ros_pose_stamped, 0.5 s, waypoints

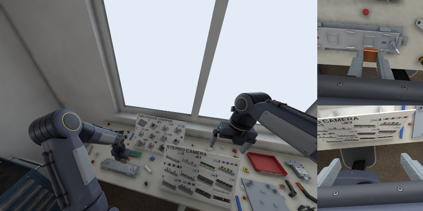R 400 -197 428, 0 0 -100, 0 -100 0, 110. L 386 346 115, 0 0 -100, -1 -100 0, 23. Base. Camera 59 22 829, 81 20 -55, 24 -97 0
right_pose: {position: {x: 0.3997, y: -0.1966, z: 0.4285}, orientation: {x: 1.000, y: 0.000, z: -0.001, w: 0.000}}
right_gripper: {position: 0.1100}
left_pose: {position: {x: 0.3861, y: 0.3459, z: 0.1149}, orientation: {x: 1.000, y: -0.004, z: 0.002, w: 0.000}}
left_gripper: {position: 0.0229}
base: {forward: 0.0000, left: 0.0000, turn_left: 0.000}

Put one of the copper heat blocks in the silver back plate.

right_pose: {position: {x: 0.3996, y: -0.1969, z: 0.4280}, orientation: {x: 1.000, y: 0.000, z: -0.001, w: 0.000}}
left_pose: {position: {x: 0.3793, y: 0.3483, z: 0.1029}, orientation: {x: 1.000, y: -0.004, z: 0.001, w: 0.000}}
left_gripper: {position: 0.0000}
base: {forward: -0.0001, left: 0.0002, turn_left: 0.000}
